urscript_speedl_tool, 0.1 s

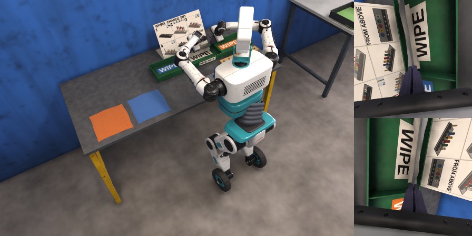R 169 1345 1955, -25 84 48, -38 -54 75, 3. L -14 1347 1860, -24 84 49, 38 55 -75, 3. Base. Camera 2264, -6 76 65, 100 8 0

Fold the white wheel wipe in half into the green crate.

speedl(in_tool([0.006, -0.053, 0.010, 0.11, -0.01, -0.02]), a=5) # right
rq_move(255) # right
speedl(in_tool([0.001, 0.057, 0.014, -0.06, 0.03, 0.00]), a=5) # left
rq_move(254) # left
set_base([0.000, 0.000, 0.00])
